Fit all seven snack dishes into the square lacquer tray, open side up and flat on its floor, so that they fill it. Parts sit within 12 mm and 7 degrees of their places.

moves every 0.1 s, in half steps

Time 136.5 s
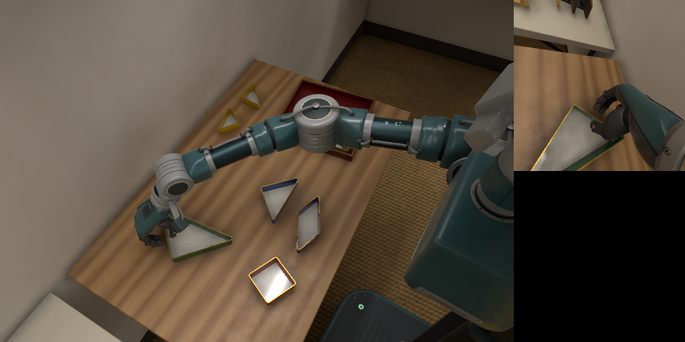C554 R435715356516599506407517468021t515529624i524565625m506564625r490540566l479539560e527652389

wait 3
R503496500
hold
R504498499
hold
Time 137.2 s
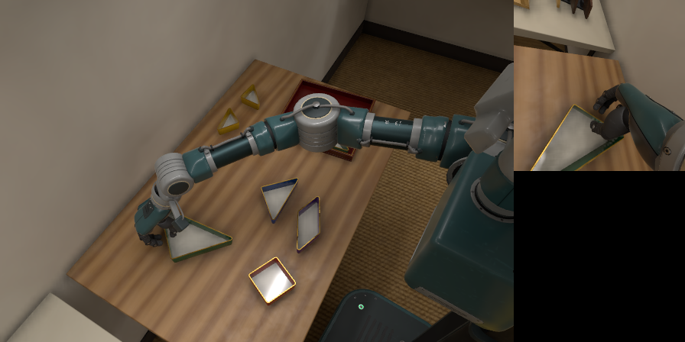C554 R436715356516599506407517468021t515529624i524565625m506564625r490540566l479539560e527651390

hold
hold
R501502499
R501508499
R503510497
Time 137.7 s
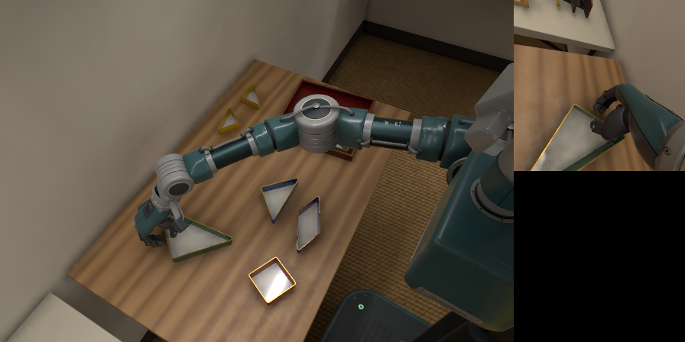C554 R436716357516599506407517468021t515529624i524565625m506564625r490540566l479539560e527652390

R503510497
R503510497
R503512497
R504512499
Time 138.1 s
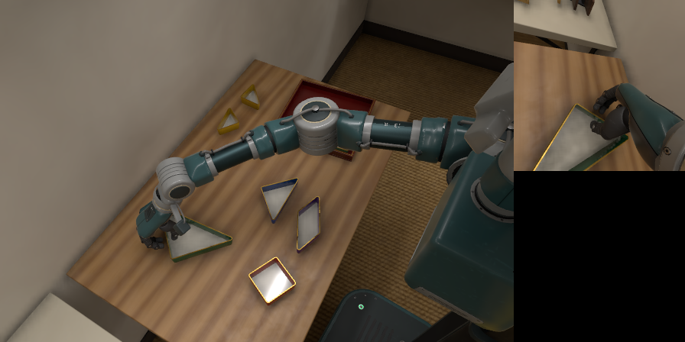C554 R436719356516599506407517468021t515529624i524565625m506564625r490540566l479539560e527653389

R504510499500502500500
R503510500
R501510499
R501508499
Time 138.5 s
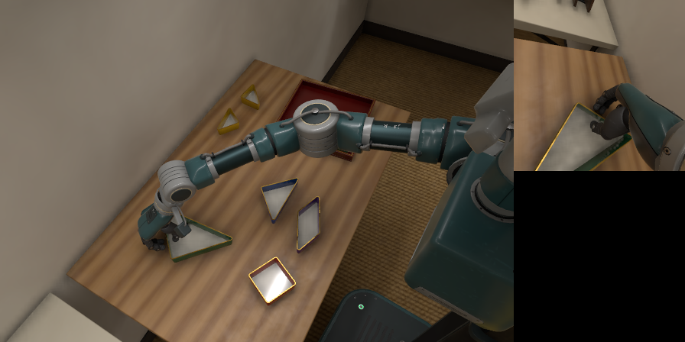C554 R436721356516599505407517468021t515529624i524565625m506564625r490540566l479539560e527655389

R501508499
hold
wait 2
Rt500504500i500496500m500496500
Rt500505500i500495500m500495500
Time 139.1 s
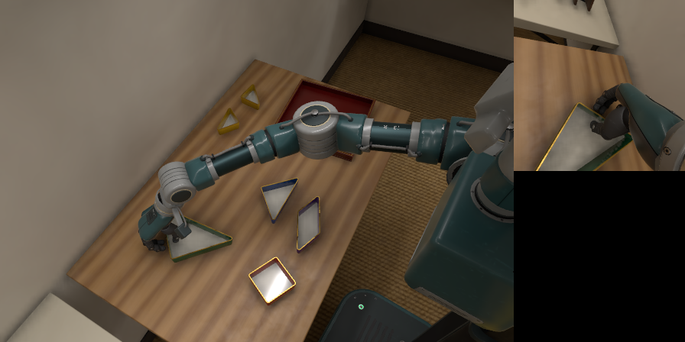C554 R436722356516599505407517468020t515529624i524564625m506564625r490540566l479539560e527656388

Ri500495500m500495500
Rt500505500i500495500m500495500
Rt500504500i500495500m500495500
Rt500504500i500495500m500495500
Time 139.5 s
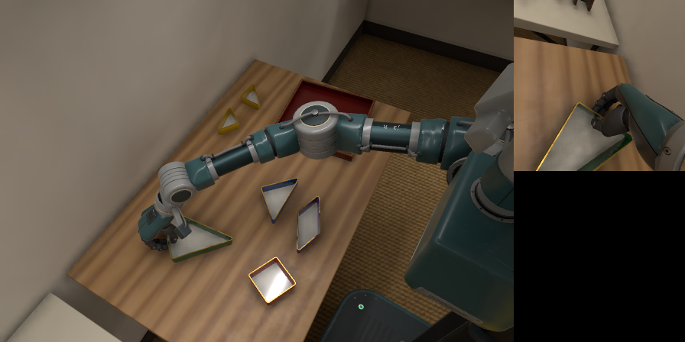C554 R436722356516599505407517468007t515535624i524558626m506557625r490540566l479539560e527656388

Rt500505500i500494500m500495500
Rt500505500i500494500m500495500
Rt500505500m500500499
Rt501511496i498494497m499494497r500500499l500500499
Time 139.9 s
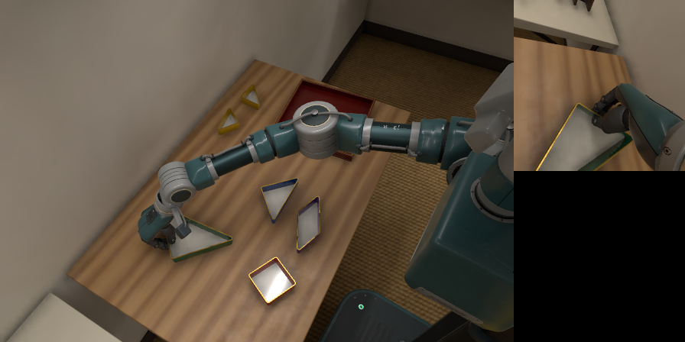C554 R436722356516599505407517468000t515538625i524553626m506554626r490540566l479539560e527656388

Rt503525488i497488494m499488493r500500497l501500497
Rt505536479i495482490m498482490
Rt505536479i495482490r500500497
Rt505536480i494481491m498482490r500500497l501500497
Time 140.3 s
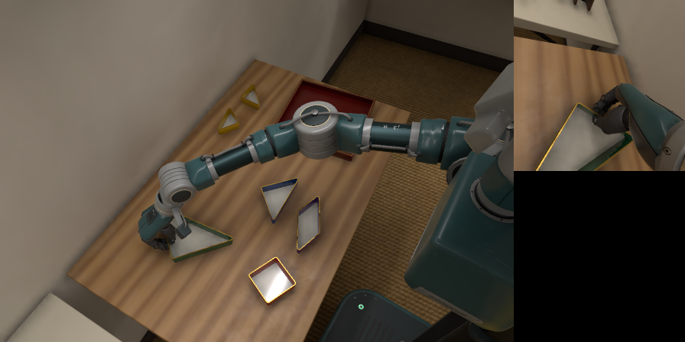C554 R436722356516599505407517469000t515540624i524552625m507552625r490540563l479539557e527656388

R503496497
R504492499i494482491r500500497
R503488500m499483490r500500497l500500498
R503484500500500497500
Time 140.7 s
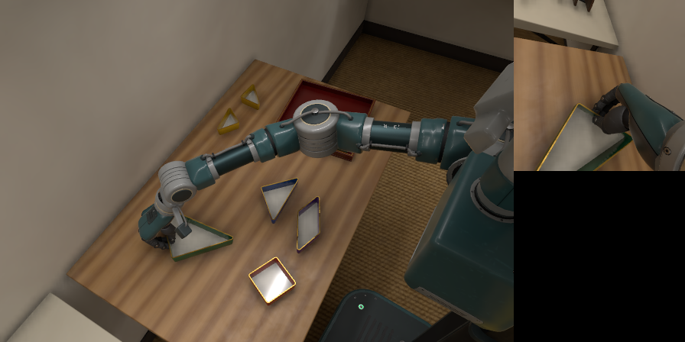C554 R436721356516599505407517469000t514540624i523552625m505552625r490540560l479539554e528655389

R503478500
R503474500502500496500t506537479r500501498l500501498
R506470503503500494500
R508468503503500494500
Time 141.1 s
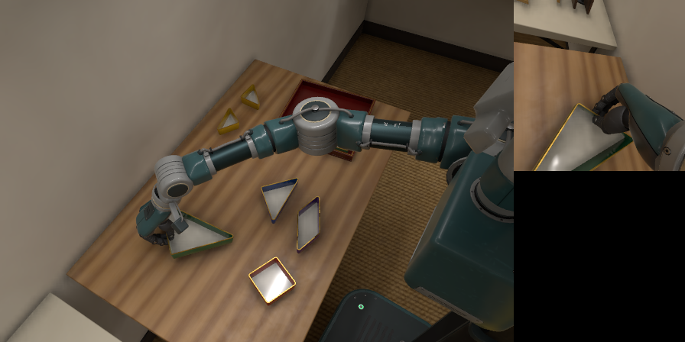C554 R436716357519598506407520469000t515540624i523552625m506552625r491541558l479540552e527652389

R513468505503500494500r499501499l500501499
R514468506502502493500e501476504
R515470508502502493500
R518474508503502492500r500502499l500501500
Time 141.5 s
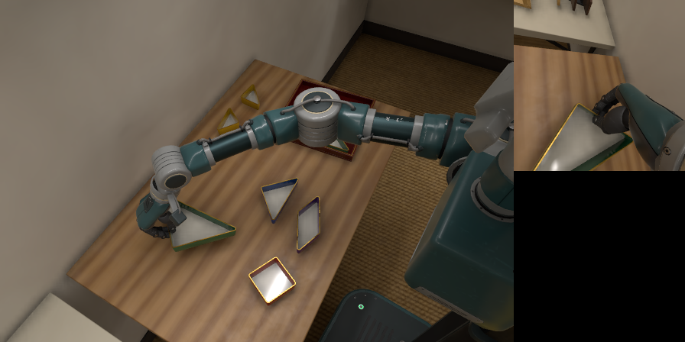C554 R439710359523597507408524470000t515540624i523552625m506552625r490541557l478541551e527648391

R519476509503504492500
R518476511502504493500
R517478509502504493500
R513482505
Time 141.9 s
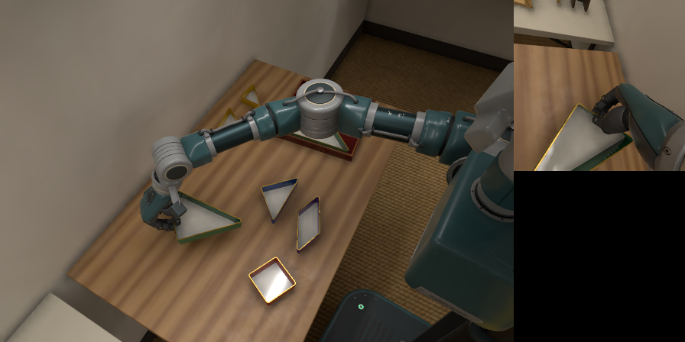C554 R443705361528596508408530473000t515540624i523552625m506552625r490543556l478542551e528644393

R508488503502502496500
R504492502
hold
hold
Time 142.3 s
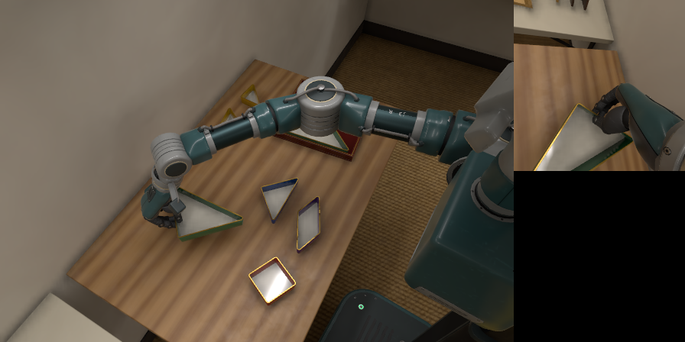C554 R443704362530595508409531474000t515540624i523552625m506552625r490543556l478542551e528644394

hold
R507498502
R513500505500502500500
R518498513500506500500
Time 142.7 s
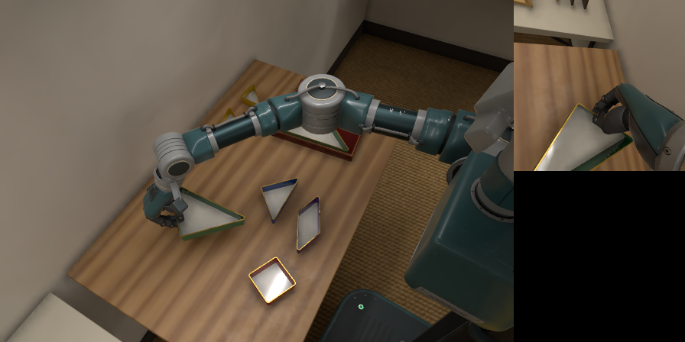C554 R445704362530595508408531475000t515540624i523552625m506552625r490543556l478542551e529644395

R523498519500508500500
R531496528501510499500
R538498533501514499500e529488547
R541498539500516500500e533488551
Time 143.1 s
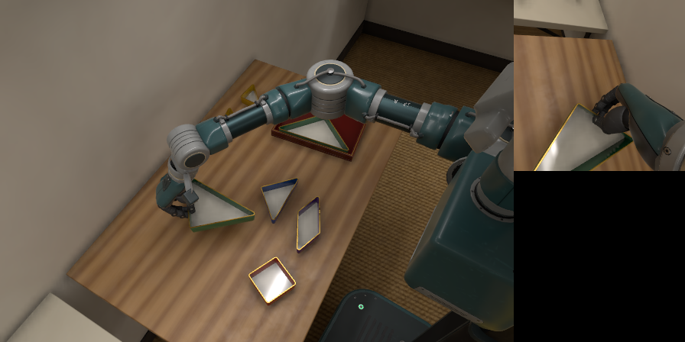C554 R452704369530595506406531483000t515540624i523552625m506552625r490543556l478542551e534642405

R542498540500516500500e533490548
R545498540501516499500
R545498537501516499500
R545496537501516499500
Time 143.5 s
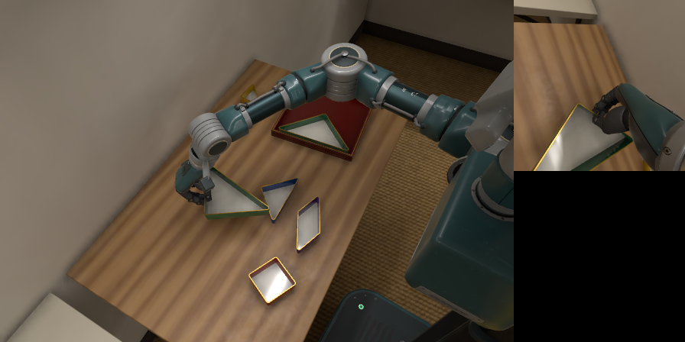C554 R461704378530595502405530495000t515540624i523552625m506552625r490543556l478542551e542640416

R546494539500516500500
R545498537500514500500
R541500536500514497500
R541500533500516497500
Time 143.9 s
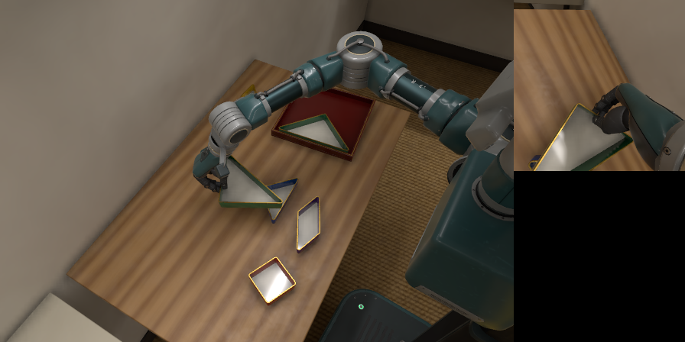C554 R471704387530595499405530506000t515540624i523552625m506552625r490543556l478542551e551639425

R544500533501516499500e541490530
R545500534501516499500e540490529
R542496534500516500500e541494527
R542498534500516500500e543496526
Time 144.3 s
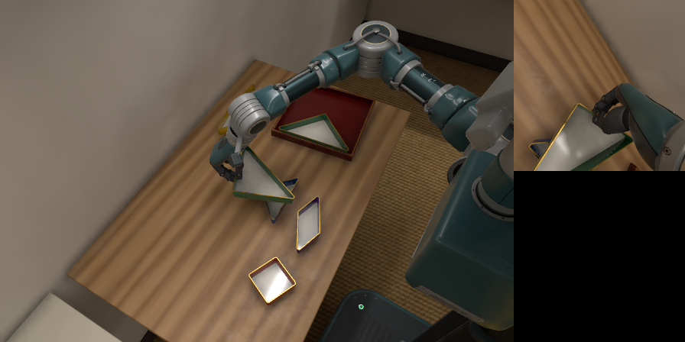C554 R480704395529596495406529518000t515540624i523552625m506552625r490543556l478542551e561637431

R542498537501516499500e546498526
R542498540501516499500e547498525
R542496540500516500500e549498523
R542500540500516497500e546500520
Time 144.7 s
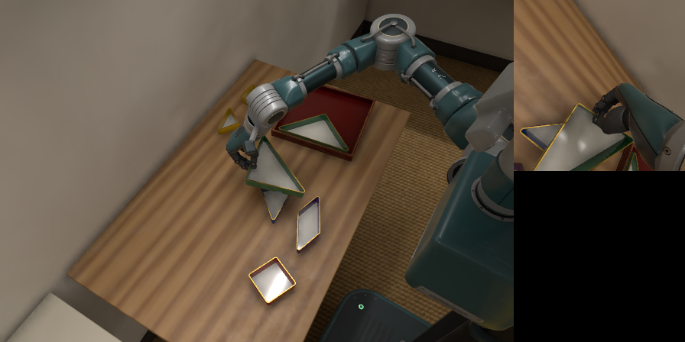C554 R490704404528596492409529529000t515540624i523552625m506552625r490543556l478542551e571637437

R539496540501516499500e547496519
R541498539500516500500e549496518
R542498537500516500500
R545498537501514499500
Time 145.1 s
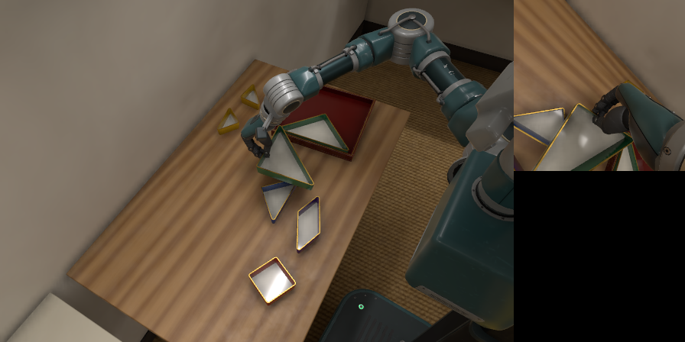C554 R498704413526596489413528540000t515540624i523552625m506552625r490543556l478542551e582636441

R546500539501514499500
R545500537500516500500
R542500537499516499500
R541498539500516497500
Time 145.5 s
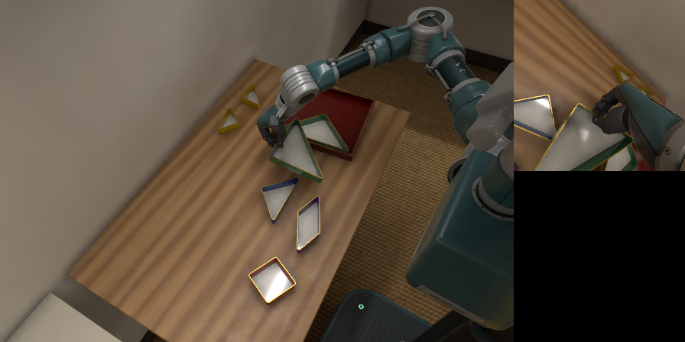C554 R508704422525596486418528550000t515540624i523552625m506552625r490543556l478542551e593637443

R542498540501516499500e545496505
R541500539500516500500e547496503
R541500536500516500500e549502504
R544498536500516500500e547504501
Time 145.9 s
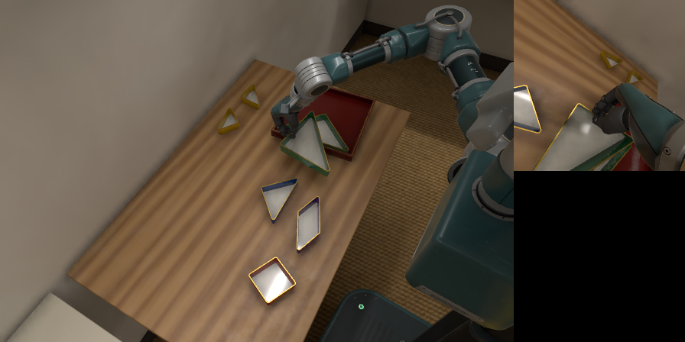C554 R517704430522596483425528560000t515540624i523552625m506552625r490543556l478542551e604637444

R542498537500516500500e545500499
R544500536500516500500e547502498
R545498534501516499500
R544498536501516499500
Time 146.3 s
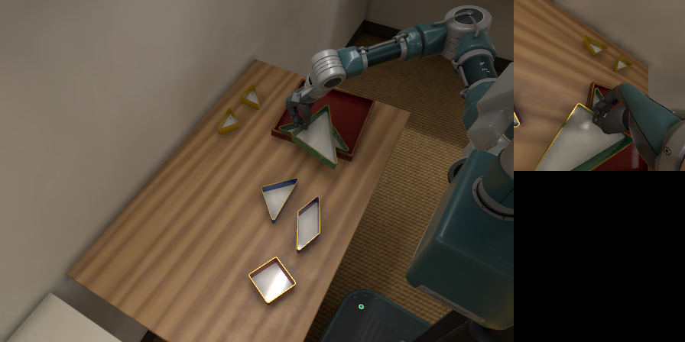C554 R527705439520596481433527569000t515540624i523552625m506552625r490543556l478542551e614637444

R542500537500516500500
R542502540500516500500
R544502539500516500500t505537479i496483492m499484491
R544502539500516500500
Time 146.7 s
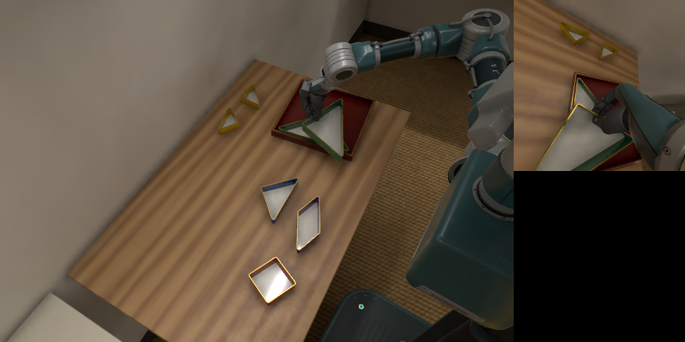C554 R536705448517596479442527577000t515540624i525552625m506552625r490543556l478542551e624638442

R544502539500516500500
R544500539500514500500i494485493
R542500537500514500500
R544498539501516499500
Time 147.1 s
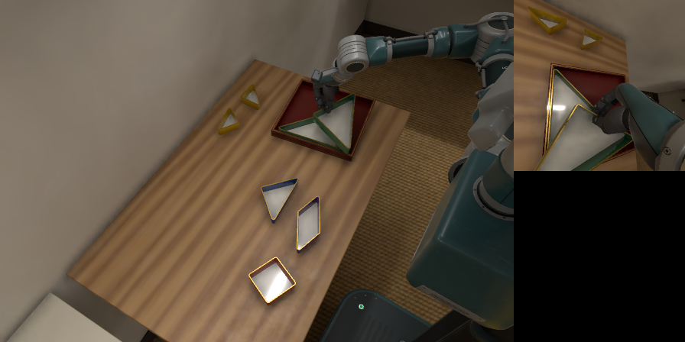C554 R545706457514596477451527583000t514540624i524552625m505552625r490543556l478542551e633639440

R546496539501516499500i495483492
R545496537500516500500
R541498536500516500500
R535502533500514500500
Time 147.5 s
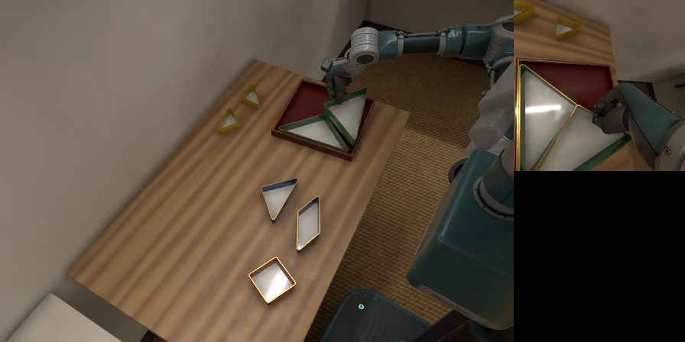C554 R554706465511597476461526588000t514539624i525551625m506552625r490543556l478542551e639640437

R530504527500510500500
R523508517500508500500
R517510509500506500500
R508510503
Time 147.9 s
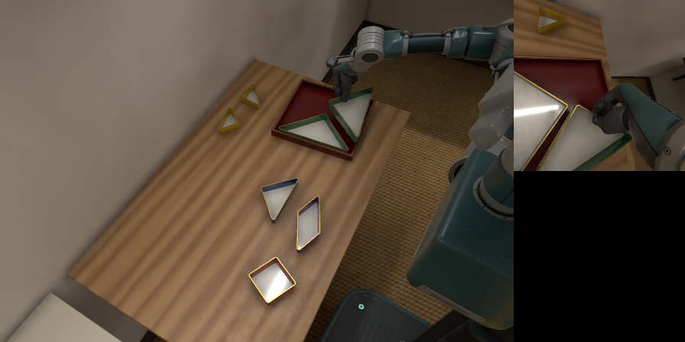C554 R559708469509597475466526590000t514539624i525551625m506552625r490543556l478542551e643640436

R503510500
R500510497
R499506496
hold
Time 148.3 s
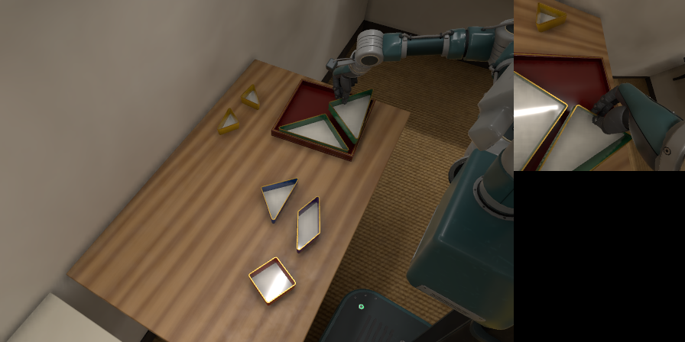C554 R559711469509597476466526590000t514539624i525551625m506552625r490543556l478542551e642641436

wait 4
R499498496
hold
hold
R500496497
Rt506538478i494483491
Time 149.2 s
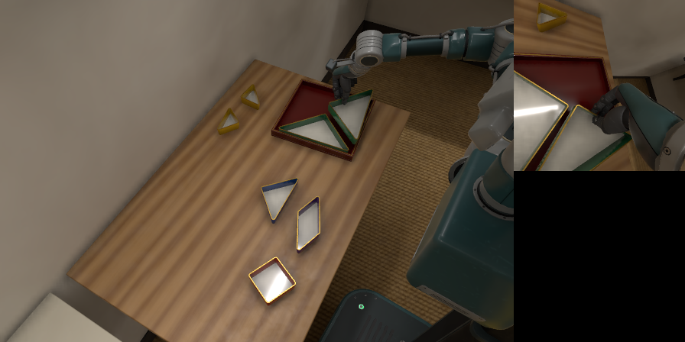C554 R559711469509597476466526590000t514539624i525551625m506552625r490543556l478542551e642641436

R500496497499502499500
R500498497
R500500497
R501502499500502500500
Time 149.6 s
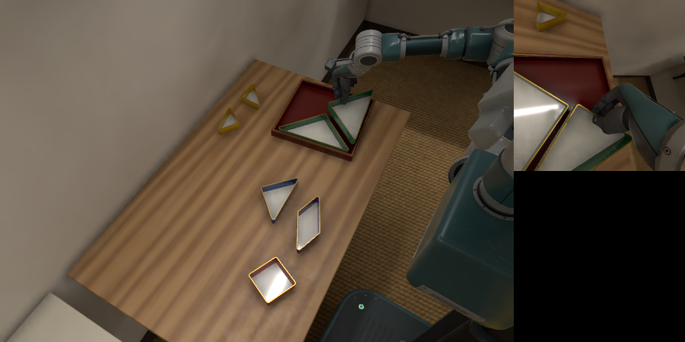C554 R559711469509596475467527590000t514540624i524552625m505552625r490543556l478542551e642641436

R500504500499504499500
R499504499499506499500
R497504497499506499500
R500506497499504499500
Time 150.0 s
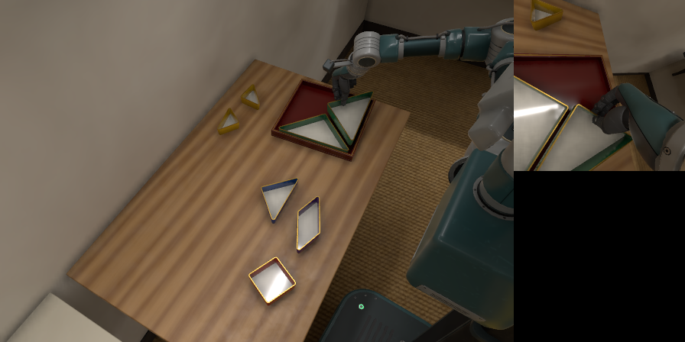C554 R558712469509596474470527591000t514540624i524552625m505552625r490543556l478542551e641641437

R500506497499504499500
R500506497
R499506496
R499506496
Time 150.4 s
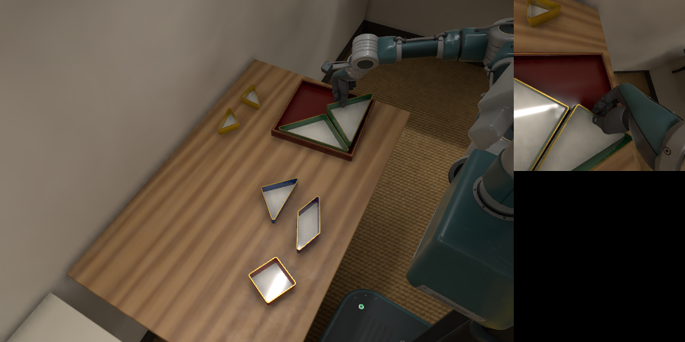C554 R558714469509596474472528592000t514540624i524552625m505552625r490543556l478542551e640641437

R499506496
R500506497
R500508497
R502508496
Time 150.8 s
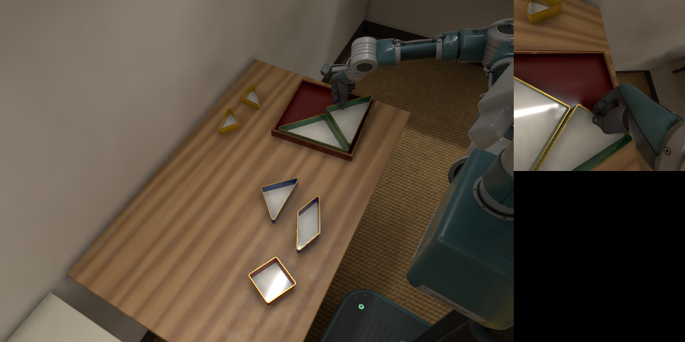C554 R558716469509596474472528592000t514540624i524552625m505552625r490543556l478542551e639642437

R503508497
R503506497
R503506497
R502504496
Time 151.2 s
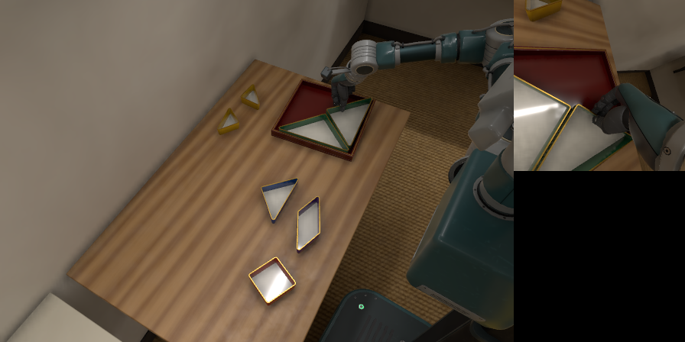C554 R558718469509596474472528592000t514540624i524552625m505552625r490543556l478542551e639642437

R500502497
hold
hold
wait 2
R500498494
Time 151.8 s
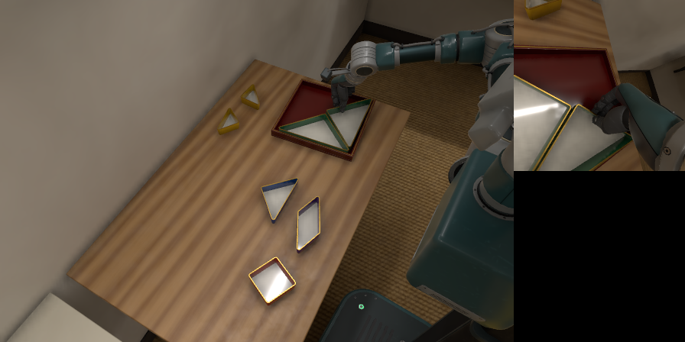C554 R558719469509596474472528592000t514540624i524552625m505552625r490543556l478542551e639642437

hold
R499498493499498499500
R500500492
R499500490500498497500
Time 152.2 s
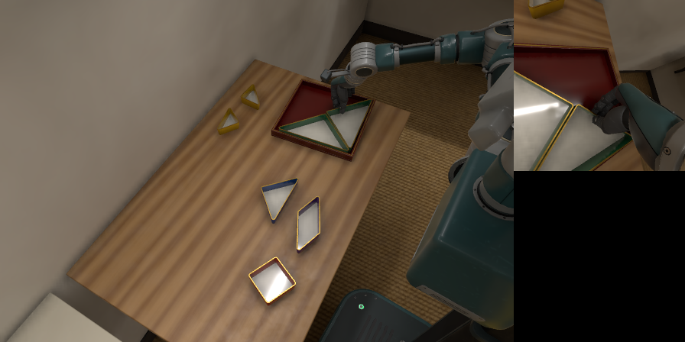C554 R558720468510596473471528591000t514540624i524552625m505552625r490543556l478542551e639642437

R500500492e496494504
R499500490499498499500
hold
R499500496
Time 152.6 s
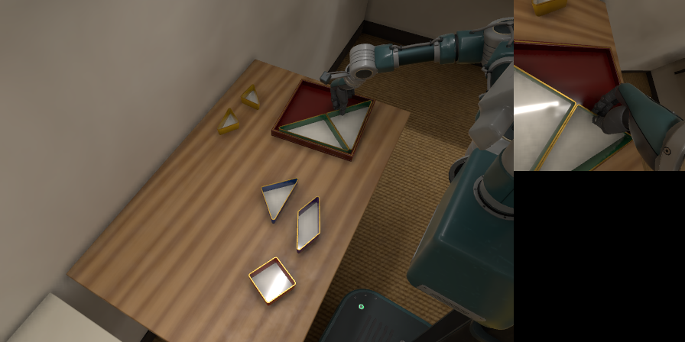C554 R558720467511596473470529591000t514540624i524552625m505552625r490543556l478542551e638641438

hold
R500498497
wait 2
Rt503521491i498491496m500492496
Rt501500500i500499500m500499500
Rt500499500i500501500m500501500
Rt500499500i500502500m499502500
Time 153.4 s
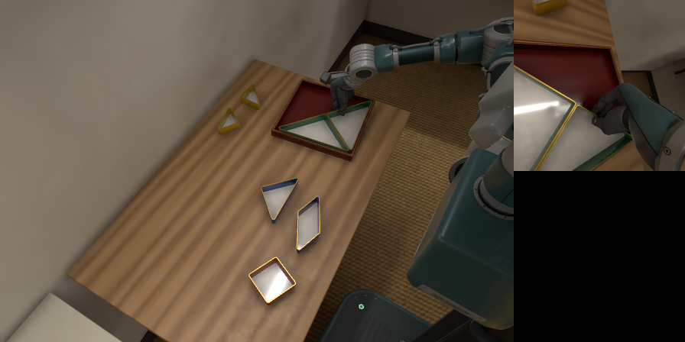C554 R558720467511596473470529591001t514537625i524552626m506553625r490543556l478542551e638641438

Rt500499500i500502500m500503500
R500500497t500499500i500503500m500503500
R500500497t500492500i500509500m500509500r500498503l500499501
Ri500509500m500508500r500497504l501498505
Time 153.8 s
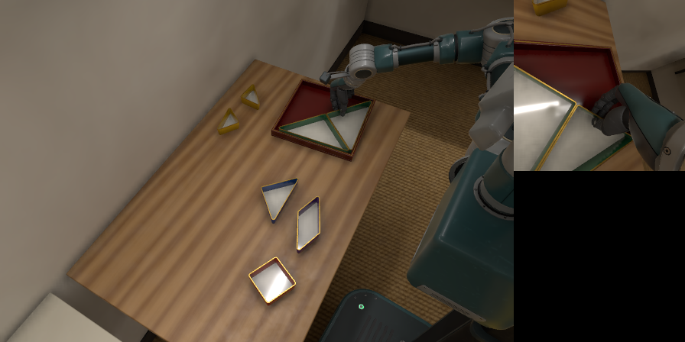C554 R558720467511596473470529591007t514535625i524556625m505557625r490543556l478541551e638641438

Rt501495500m501507500r500499505l500499504
Rr500499503l500499503
Rr500500502l500500502
Ri500501500r500500502
Rr500500502l501500502
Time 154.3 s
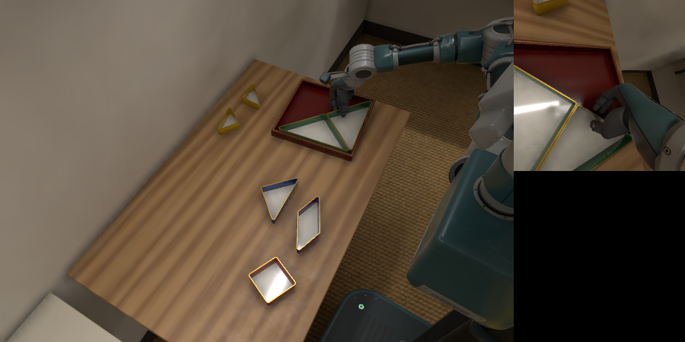C554 R558720467511596473470529591019t515530625i524563625m506564625r490541562l478540557e638641438

Rr500500502
Rr500500502l500500502
Rr500500502
Rr500500502
R500496497l501500501
R500490497
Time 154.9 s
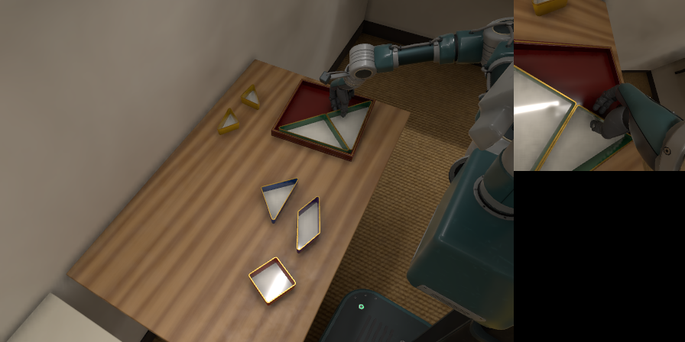C554 R558720467511596473471529591019t515530625i524564625m506564625r490540566l479540559e638641438

R500480497l501499501
R500472497
R500466497
R502464496
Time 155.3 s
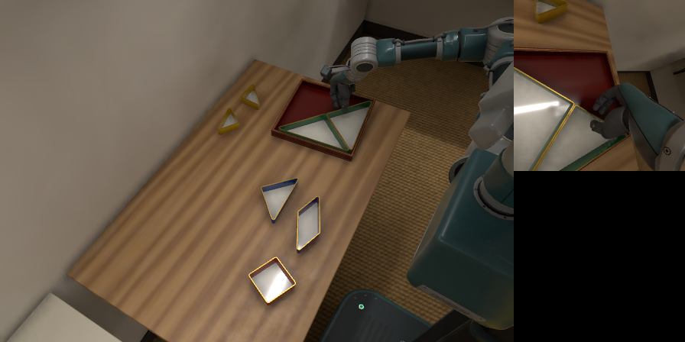C554 R558714466511596473471529591019t515530625i524564625m506564625r490540566l479539560e639641437

R502468496
R502478496
R502488496
R500494497
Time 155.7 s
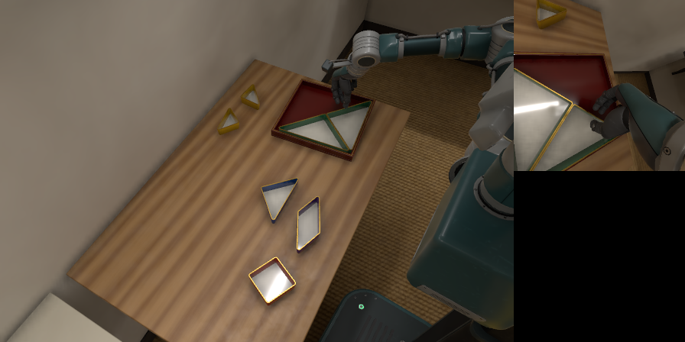C554 R558710466511596473470529591019t515530625i524564625m506564625r490540566l479539560e640640437

hold
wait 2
R497494500i500501500
R491488502501498499500
R479484506503496500500
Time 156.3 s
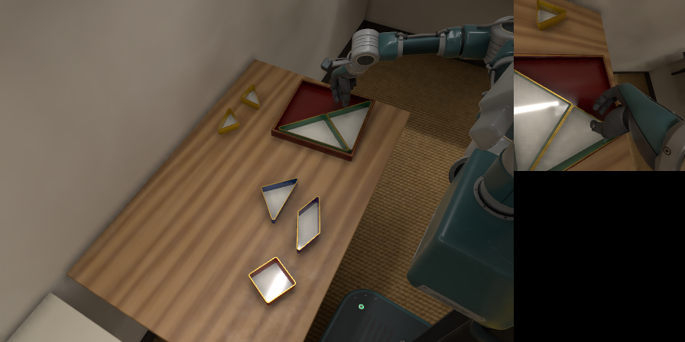C554 R557709467512596473470529591020t515530625i524564625m506564625r490540566l479539560e639640437

R464484508501494501500
R449484512503490503500
R434484514504486504500
R426488520504482504500
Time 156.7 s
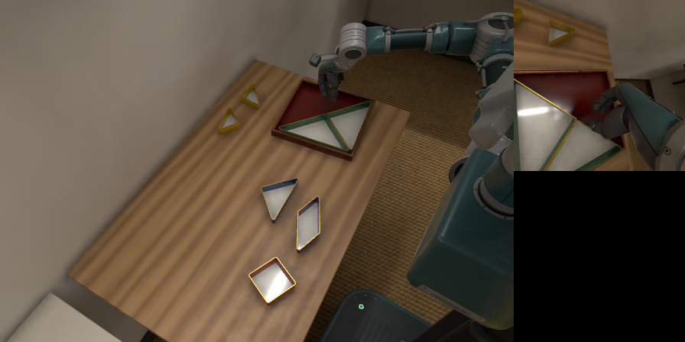C554 R547706470512596476463527589020t515530625i524565625m506564625r490540566l479539560e631639440

R421494524505480506500
R420498522505478506500
R421498521507478505500
R421500521508478506500
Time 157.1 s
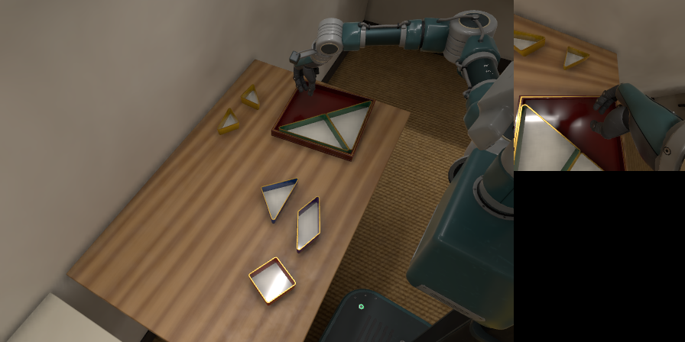C554 R529705476512597481448522583020t515530625i524565625m506564625r490540566l479539560e616640444

R421500521507478507500
R421498518507478507500
R420496516507478507500e428486501
R420496519507478507500
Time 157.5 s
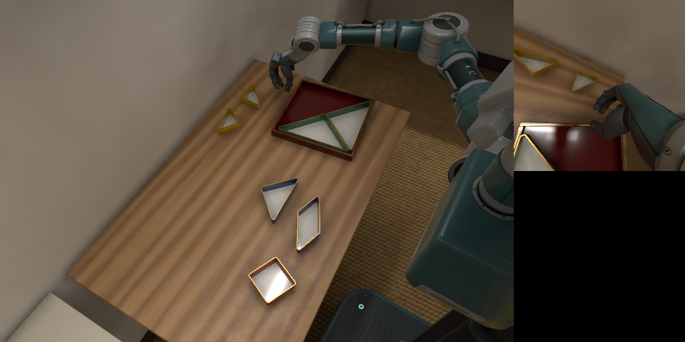C554 R511706481510599487434517573020t515530625i524565625m506564625r490540566l479539560e602640444

R420494522508480506500
R424502521507480505500
R424504521505480506500
R431508520505482506500
